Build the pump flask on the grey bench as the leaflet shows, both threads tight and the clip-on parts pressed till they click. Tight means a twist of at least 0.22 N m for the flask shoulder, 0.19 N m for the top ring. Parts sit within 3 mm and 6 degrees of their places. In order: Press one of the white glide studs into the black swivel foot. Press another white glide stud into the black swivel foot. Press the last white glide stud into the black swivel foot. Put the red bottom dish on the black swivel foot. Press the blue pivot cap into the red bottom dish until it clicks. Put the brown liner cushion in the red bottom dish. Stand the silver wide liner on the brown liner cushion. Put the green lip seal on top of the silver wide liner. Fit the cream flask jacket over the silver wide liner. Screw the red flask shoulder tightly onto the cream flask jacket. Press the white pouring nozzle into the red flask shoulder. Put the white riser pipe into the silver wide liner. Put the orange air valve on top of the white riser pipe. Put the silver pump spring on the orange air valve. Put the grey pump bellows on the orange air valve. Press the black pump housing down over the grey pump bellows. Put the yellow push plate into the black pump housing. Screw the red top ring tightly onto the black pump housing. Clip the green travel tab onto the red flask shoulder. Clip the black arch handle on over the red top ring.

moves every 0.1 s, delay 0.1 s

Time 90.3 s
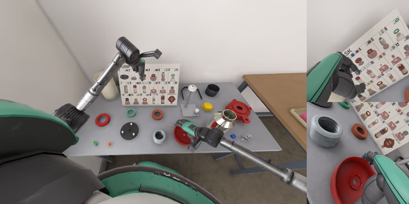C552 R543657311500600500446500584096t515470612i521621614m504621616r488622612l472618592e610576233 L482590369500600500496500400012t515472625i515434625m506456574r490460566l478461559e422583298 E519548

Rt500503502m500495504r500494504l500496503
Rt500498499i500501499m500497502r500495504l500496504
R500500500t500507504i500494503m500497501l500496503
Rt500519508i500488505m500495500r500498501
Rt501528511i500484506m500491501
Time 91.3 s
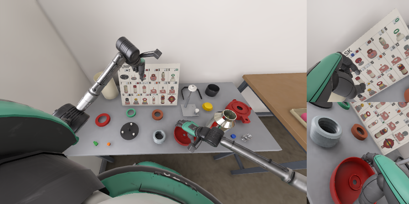C552 R543654310500600500446500584096t517476617i521617617m503616620r487613617l472609599e611575232 L482590369500600500496500400012t515472625i515434625m506456574r490460566l478461559e422583298 E519548

R499484500
R500489500
Rt497524507r501494502
R500499500
hold
hold
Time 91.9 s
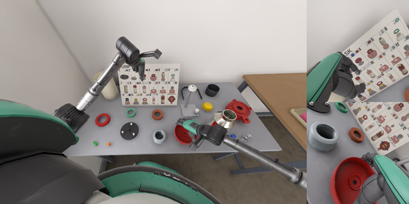C552 R543650311500600500446500584096t516477617i522618617m504617620r487614618l472609599e612574232 L482590369500600500496500400012t515472625i515434625m506456574r490460566l478461559e422583298 E519548

R499493500t497523507i498482506m501486503r501493502
R498485500 L499500500500500501500
R489473501
R478466502e499496511
R461468504
R450478505t497522507i498483506r502494502
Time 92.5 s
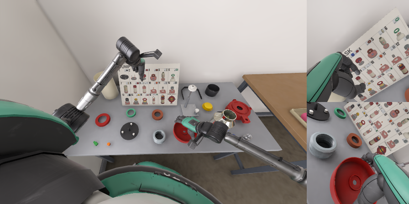C552 R537639311500600500446500584096t516476617i521617617m504616620r487613618l472609599e611573236 L482590369500600500496500400012t515472625i515434625m506456574r490460566l478461559e422582298 E519548

R441489505499500501500
R440495505
R440499505e461521530
R440499505
R440499505
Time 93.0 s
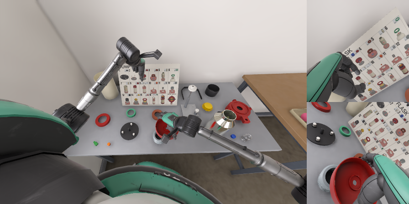C552 R508636313500600499446500584096t515476617i521617617m504616620r487613618l472609599e593584250 L482590369499600500496500400012t515472625i515434625m506456574r490460566l478461559e422582298 E519548

R440500504t497521507i498484506m502487503r502493502
R440501504
R440502504500499501500e450507520
R440504505e449503518
R442505505e449500516
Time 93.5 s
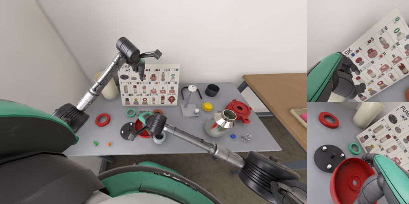C552 R478636315499600499446501584096t515475617i522617617m504616620r488613618l472609599e568589261 L482590369499600500496500400012t515472625i515434625m506456574r490460566l478461559e422582298 E519548

R444508504t498521506i497485505e452493518
R451509504501500501500e458491515
R469512503e472494507
R487514501
R499511500t497519506m501485503r502492503
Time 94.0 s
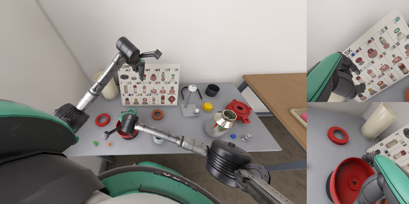C552 R456641317499600499446500584096t516477617i522617617m504616620r488613618l472609599e550586266 L482590369500600500496500400012t515472625i515434625m506456574r490460566l478461559e422582298 E519548

hold
hold
Rt496518505i496484505r502491503
hold
R500501500
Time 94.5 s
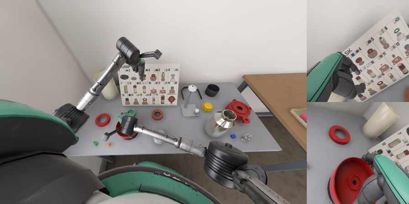C552 R456643317499600500446500584096t516476617i521617617m504616620r487613618l472609599e550587265 L482590369500600500496500400012t515472625i515434625m506456574r490460566l478461559e422582298 E519548

R500504500m502485503r503490503
R500508500
R500510500501500500500
R500510500
R500510500
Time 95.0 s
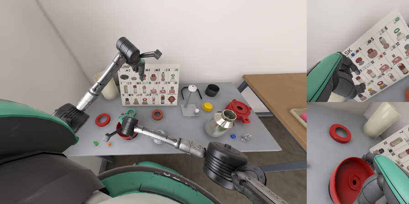C552 R456646317499600500446499584096t517477617i521617617m504616620r487613618l472609599e549587265 L482590369500600500496500400012t515472625i515434625m506456574r490460566l478461559e422582298 E519548

R500510500t494518505r503489503
R500509500
R500507500
hold
hold
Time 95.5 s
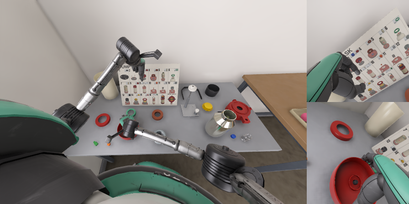C552 R455650317498600500445499584096t516477617i521617617m504616620r487613618l472609599e548588264 L482590369500600500496500400012t515472625i515434625m506456574r490460566l478461559e422582298 E519548

hold
Rt497510504i499492503m501492502r502494502
R501500499t500501500i500500501m500500501r500500501
Rt497499499i500501499m500501499r500501499l500501499
R500499500t501498499i499501499m500501499r500501499l500502498
R500495500t500497498i499501498m500501498r500501498l500503498
R500488500t500497498i499502498m500502498r500502498l500503498
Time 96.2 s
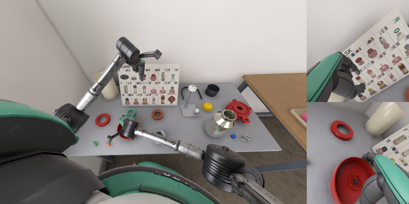C552 R456650317499600500446499584096t517474616i521620615m504619619r487616617l472611597e548588264 L482590369500600500496500400012t515472625i515434625m506456574r490460566l478461559e422582298 E519548

R500478500t497492494i500508493m500509492r501508493l499509492
R500471501t499491492i500509493m500511490r501512491l498512488
R500473501e505493508
R500481500t500497496r500508494
R500491499l500502497
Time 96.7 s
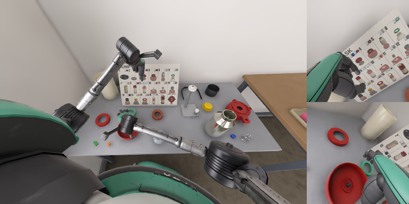C552 R456639317498600501446499584096t515464607i521630607m504630608r488629607l469624585e550586266 L482590369500600500496500400012t515472625i515434625m506456574r490460566l478461559e422583298 E519548

hold
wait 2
Rt500501501i501499501
Rt500505505i501494506m501497503r500491505l499501499
Rt502512511i502488511m502489510r499454510l501481515
Rt501518513i502482513m502481514r501420488l505440516
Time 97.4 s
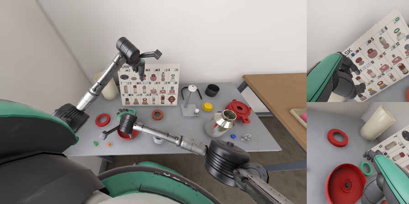C552 R456638317499600500446499584096t515465608i521628609m504630609r488629606l470623586e551586266 L482590369500600500496500400012t515472625i515434625m506456574r490460566l478461559e422583298 E519548

Rt501518511i502483511m502481513r502427464l509421487
Rt501513506i501488506m501487507r503461457l507443458
Rt499507503l503479464
Rl501497485
Rr500500495l501500494
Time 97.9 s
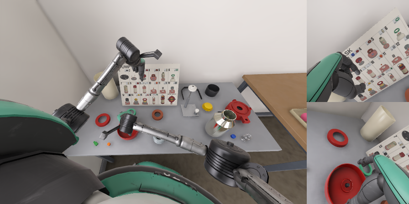C552 R456638317498600500446499584096t516487623i524604625m506607625r490540570l478539564e550586266 L482590369500600500496500400012t515472625i515434625m506456574r490460566l478461559e422582298 E519548

Rr500500498l501500498
R502497500r500500498l500500498
R507492500r500500499l500500498
R515483500
R524473499r500500499l500500499e526495505
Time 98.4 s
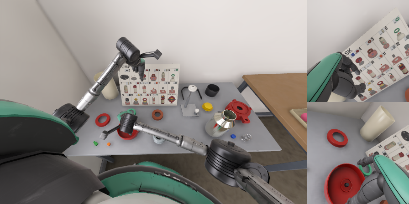C552 R457636317499600500446499584096t515488623i524603625m506607625r490540567l479539560e554586267 L482590369500600500496500400012t515472625i515434625m506456574r490460566l478461559e422583298 E519548

R532464498e535489508
R537459498e539486508
R539456498e538486504
R540455498e536487502
R541456497e535486500
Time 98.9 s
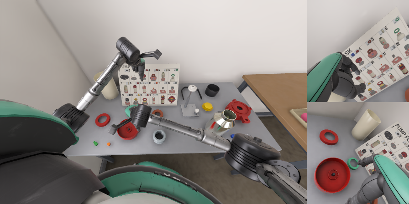C552 R474618316498600501446498584096t515488623i524603625m506607625r490540566l478539560e571580269 L482590369500600500496500400012t515472625i515434625m506456574r490460566l478461559e422582298 E519548

R542458497e535485498
R544461497e536484494
R548465497e538485490
R552471497t500501500i501500500m500498501e541485484
R555478497t500508502i500497501m500494501r500500499l500500499
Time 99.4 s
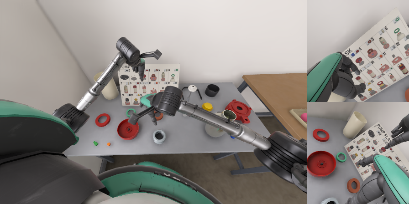C552 R494600315498600501445498584096t515488623i524603625m506607625r490540566l478539560e586574267 L482591369500600500496500400012t515472625i515434625m506456574r490460566l478461559e422583298 E519548

R557484497t500501500i500499500m500497500r500501500l501500500
R559491496t500503501i500498500m500496500r500500501
R559496496t500510502i500499500m500497500r500500499l501500500
R559499496t500504500i500504499m500498500r500499500
R559499496t500503499i500500498m500495500
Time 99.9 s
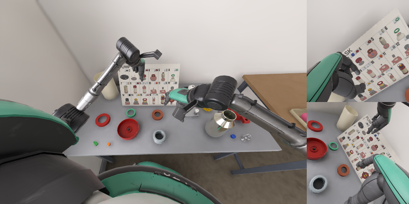C552 R522593314498600500445499584089t515495625i523596627m506601625r490540566l479539559e607568252 L482591369500600500496500400012t515472625i515434625m506456574r490460566l478461559e422583298 E519548

R560499496t500500499i500497498m500495500
R559500495499500499500t500504500i500493499m500495500r500501500
R559500496t500505500i500497500m500495500
R559500496500500499500t500505500i500495500m500495500
R559500496t500505500m500495500
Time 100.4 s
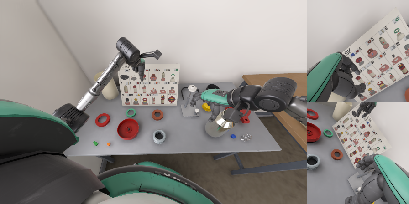C552 R554593312499600500445499584075t515502624i523592626m506593625r490540566l479539559e622555225 L482591369500600500496500400012t515472625i515434625m506456574r490460566l478461559e422583298 E519548

R559500495t500505500i500496500m500495500
R559500496t500505500i500496500m500495500
R559499496499500499500t500504500i500495500m500495500
R559500496t500504500i500496500m500495500
R559501496t500504500i500495500m500495500
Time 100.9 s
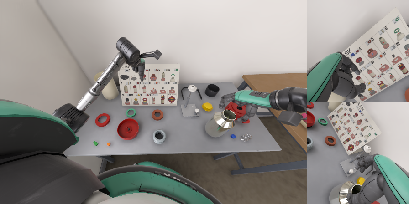C552 R583593311499600500446500584061t515509624i523584625m506585625r490540566l479539559e626544211 L482591369500600500496500400012t515472625i515434625m506456574r490460566l478461559e422583298 E519548

R559502496t500504500i500495500m500495500
R556508496t500504500i500495500m500495500
R553518496t500504500i500495500m500495500
R545531497t500504500m500496500
R534543498500501499500t500504500
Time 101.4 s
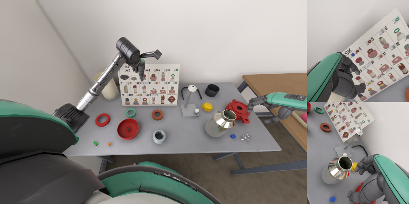C552 R612598309499600500446500584047t515515624i523577625m506577625r490540566l479539559e625542207 L482591369500600500496500400012t515472625i515434625m506456574r490460566l478461559e422583298 E519548

R521552498t500508499i500496499m500496499r500500499e499513507
R510557499500500499500t500501500i500499500m500499500r500499500e498516509
R504558500m500501500
R500559499l500500501
R499558499t500499500m500501500r500501500
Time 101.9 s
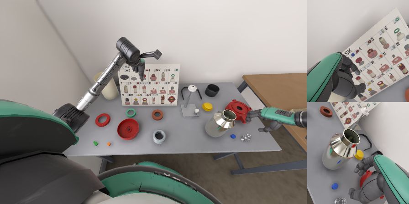C552 R620625309499600500446500584041t515519624i523575625m506575625r490540566l479539559e624551212 L482591370500600500496500400012t515472625i515434625m506456574r490460566l478461559e422583298 E519548

R499554499
R500544500
R500530500
R500516500
hold
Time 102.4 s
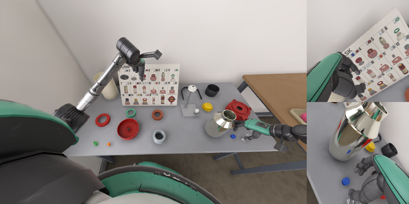C552 R619647309499600500446500584042t515518624i523575625m506576625r490541566l479539560e621561216 L482591369500600500496500400012t515472625i515434625m506456574r490460566l478461559e422583298 E519548

hold
hold
R497504501
R495510501t500502500i500499500m500498500
R494518501t500505500i500497500l500500499
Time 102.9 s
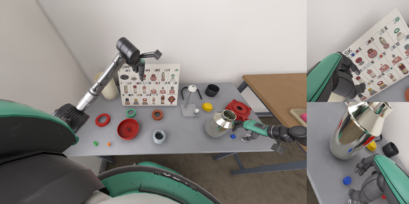C552 R619648309500600500446500584042t515518624i523575625m506575625r490541566l479539560e620562217 L482591370500600500496500400012t515472625i515434625m506456574r490460566l478461559e422583298 E519548

R496522501t500502500i500498500
R498520500t500504500i500498500m500498500
R500515500t500499500i501500500m500499500
R500508500
Ri500501500
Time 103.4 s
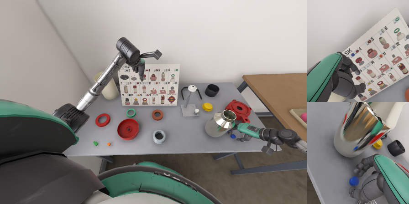C552 R617657309500600500446500584036t515522624i524572625m506573625r490541566l479539559e617568220 L482591369500600500496500400012t515472625i515434625m506456574r490460566l478461559e422583298 E519548

hold
Rt500503500i500497500m500498500
Rt500505500i500495500m500495500
Ri500495500
Rt500504500i500495500m500495500
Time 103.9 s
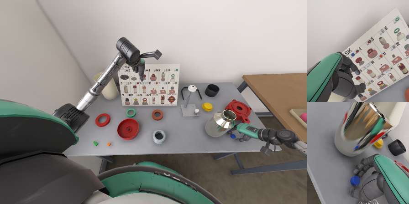C552 R617658309500600500446500584029t515525624i524568625m506568625r490541566l479539559e617568219 L482591370500600500496500400012t515472625i515434625m506456574r490460566l478461559e422583298 E519548

Rt500504500i500495500m500495500
Rt500504500i500495500m500495500
Rt500504500i500494500m500495500
Rt499504500i500494500m500495500
Rt499500500i500498500m500499500
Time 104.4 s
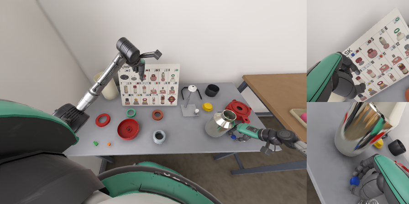C552 R617658309500600500446500584019t515528625i524562626m506563626r490541566l479539559e618568220 L482591370500600500496500400012t515472625i515434625m506456574r490460566l478461559e422583298 E519548

Rt501511497i499496498m500496498r500500499
Rt503522492i498491496m500491495r500500497l500500498
Rt503529489i498487495m499487494l501500497
Rr500500497
Ri497486495m499486494r500500497l501501497
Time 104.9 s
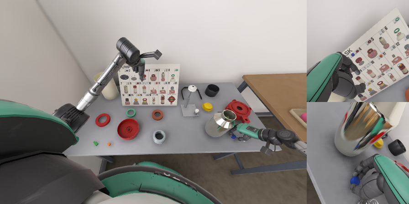C552 R617658309500600500446500584015t516531624i524560625m506562625r490540563l479539557e617568219 L482591370500600500496500400012t515472625i515434625m506456574r490460566l478461559e422583298 E519548

R500496500m500486494
R500491500r500500497l500500498
R500486500l500500498
R500484500m500487494r499500497l500500498
R500486500e506490498
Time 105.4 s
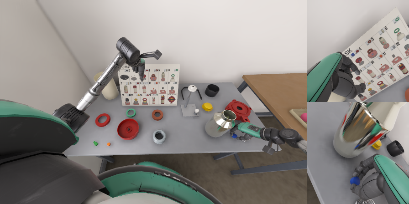C552 R617653309500600500446500584015t515531624i524560625m505561625r490540559l479540553e619565218 L482591370500600500496500400012t515472625i515434625m506456574r490460566l478461559e422583298 E519548

Rr500501498l500501498
hold
hold
Rr499501499l500501499
R500499500
R500493500 L500499499501500500500
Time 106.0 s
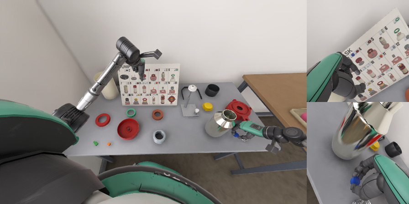C552 R617651309500600500446500584015t515531624i524560625m506561625r490542556l478541551e620563218 L482590369500600500496500400012t515472625i515434625m506456574r490460566l478461559e422582298 E519548

R500485500 L501499499
R500471500
R499459501
R500448501
R499444500
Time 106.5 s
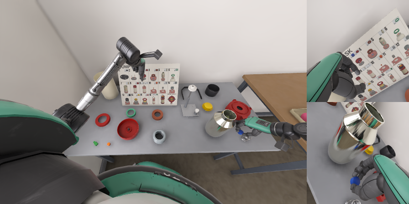C552 R617636309500600500446500584015t515531624i524560625m506561625r490542556l478542551e623555214 L482590369500600500496500400012t515472625i515434625m506456574r490460566l478461559e422583298 E519548

R499442500
R499442500
R496442500
R490444500
R478449502
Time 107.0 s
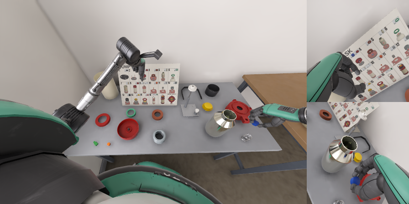C552 R616607309500600500446500584015t515531624i524560625m506561625r490542556l478542551e625543208 L482590369500600500496500400012t515472625i515434625m506456574r490460566l478461559e422583298 E519548

R467457503
R455470503
R449481503
R444491504
R442497504501500501500e500508513
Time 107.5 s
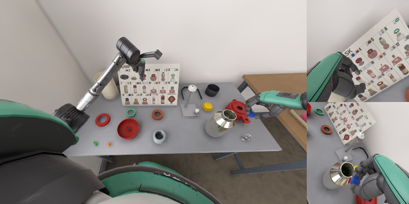C552 R597593310500600500446501584015t515531624i524560625m506561625r490542556l478542551e626541208 L482590369500600500496500400012t515472625i515434625m506456574r490460566l478461559e422583298 E519548

R441500504
R442500504
R442501504
R442500504
R442500504
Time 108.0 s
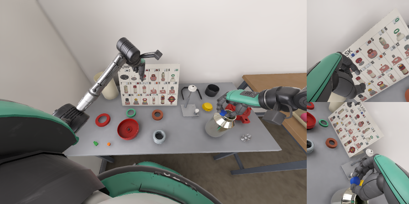C552 R565593312500600500446500584015t515531624i524560625m506561625r490542556l478542551e624551221 L482590369499600500496500400012t515472625i515434625m506456574r490460566l478461559e422583298 E519548

R442500504
R442500503
R442499504
R442499504501500501500e477520544
R441500504e473518545
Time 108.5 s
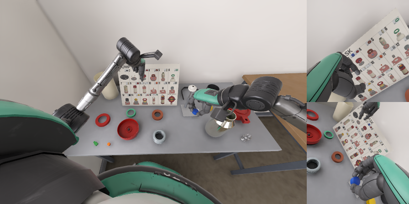C552 R539593313500600500446500584015t515531624i524560625m506561625r490542556l478542551e617561237 L482590369499600500496500400012t515472625i515434625m506456574r490460566l478461559e422583298 E519548

R442500503e468516544
R442501503
R442504503
R443508503
R445514503
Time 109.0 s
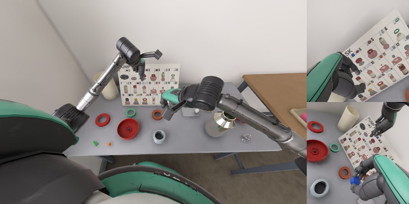C552 R507595315500600501446499584015t515531624i524560625m506562625r490542556l478542551e596571262 L482590369499600500496500400012t515472625i515434625m506456574r490460566l478461559e422583298 E519548

R447521503
R450529503
R454534503
R458539502
R461542502e469513502
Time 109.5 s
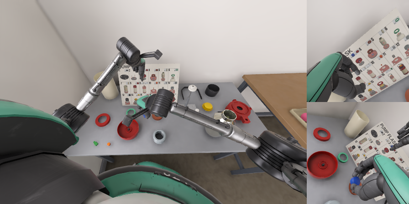C552 R483609316500600501446499584015t515531624i524560625m506562625r490542556l478542550e576578269 L482590369499600500496500400012t515472625i515434625m506456574r490460566l478461559e422583298 E519548

R463545502e469512500
R464545502e468512499
R464546501e466512497
R464545502
R467543502
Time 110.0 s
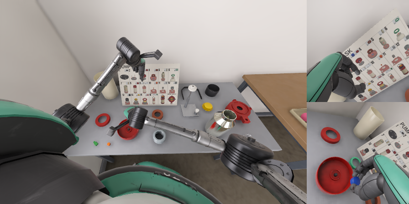C552 R466629317500600501446499584015t515531624i524560625m506562625r490542556l478542550e563583269 L482590369499600500496500400012t515472625i515434625m506456574r490460566l478461559e422583298 E519548

R472539501
R483531500
R493522500
R500512500
hold
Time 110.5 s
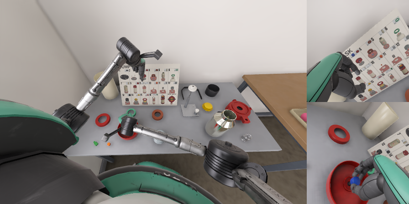C552 R456644317500600501446499584015t515531624i524560625m506562625r490542556l478542550e550586266 L482590369500600500496500400012t515472625i515434625m506456574r490460566l478461559e422583298 E519548

hold
hold
R500504501501500500500
R501507501502500500500
R501510500
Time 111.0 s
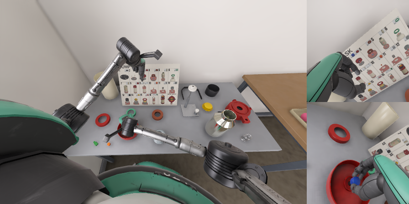C552 R456646318500600503446498584015t515531624i524560625m506562625r490542556l478542550e550587265 L482590369500600500496500400012t515472625i515434625m506456574r490460566l478461559e422583298 E519548

R500510500
R500510500
R500509500
hold
R500503500
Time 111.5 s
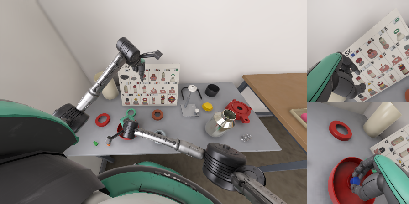C552 R456649318499600503446497584014t515531624i524559625m506562625r490542556l478542550e549588265 L482590369500600500496500400012t515472625i515434625m506456574r490460566l478461559e422583298 E519548

hold
hold
Rt501520493i498490496m500489495r500501500
Rt500507498i499497499m500496499
R501503500t500499500i500501500m500501500r500499500
Rt500499500i500501500m500501500r500499500
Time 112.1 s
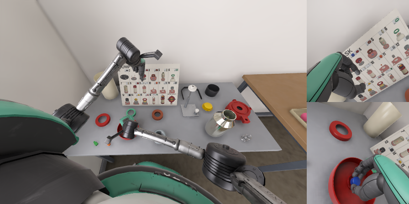C552 R456650318499600503446497584016t515530624i524560625m505562625r490542556l478542550e548588264 L482590369500600500496500400012t515472625i515434625m506456574r490460566l478461559e422583298 E519548

Rt500499500i500502500m500502500
Rt501499500i500503500m500503500
Rt501495500i500509501m500506500r500500501l500499501
Rt501491500i500513501m500510500r500499504l500499503
Rt500491500i500514500m501510500l501498506
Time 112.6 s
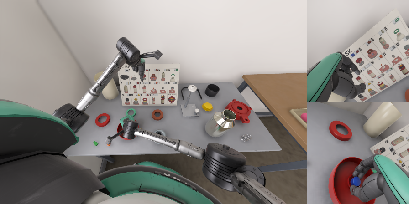C552 R456650318499600503446497584029t515524624i523568625m505568625r490541558l478541552e549588264 L482590369500600500496500400012t515472625i515434625m506456574r490460566l478461559e422583298 E519548

Rt500497500i500507500m501508500r500499506l500500504
R500499500t500501500i501500500m501501500r500500505l500500502
R500495500i500497500m500497500r500500504l500500502
R501491500
R501490501r500500502
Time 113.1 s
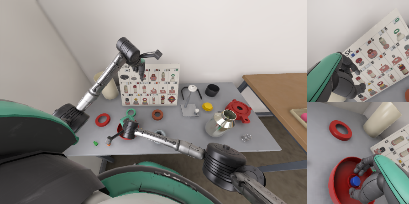C552 R456649318499600503446497584037t515521624i524572625m506573625r490540564l478540557e549588264 L482590369500600500496500400012t515472625i515434625m506456574r490460566l478461559e422583298 E519548

R501491501l500500502
R500494500
Rl501500501
R500499500
Rt500502500i500498500m500498500l501499501
Rt500504500i500496500m500496500
Rt500504500i500496500m500496500
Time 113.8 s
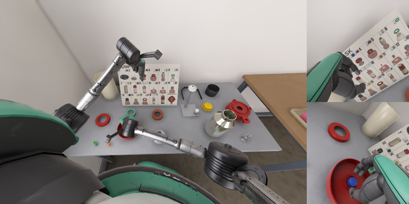C552 R457646318500600503446497584035t515522624i523571625m506571625r490540566l479540559e550587265 L482590369500600500496500400012t515472625i515434625m506456574r490460566l478461559e422583298 E519548

Rt500504500i500496500m500496500
Rt500504500i500496500m500496500
Ri500496500m500496500
Rt500504500i500496500m500496500
Rt500504500i500496500m500496500
